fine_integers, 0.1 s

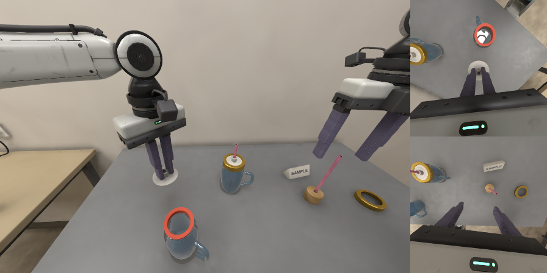R 372 -373 248, -1 1 -100, -21 -98 -1, 90. L 420 60 194, 0 1 -100, -62 79 0, 17. Base. Camera 158 -12 463, 83 -11 -54, -13 -99 0
37198,-37307,24825,-31143,3327,96,9030,42021,6043,19434,-10246,29668,70,1688,0,0,0

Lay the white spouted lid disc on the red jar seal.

37593,-42451,24933,-30986,5091,98,9267,40558,5598,19436,-10485,29635,-55,1374,-12,0,0
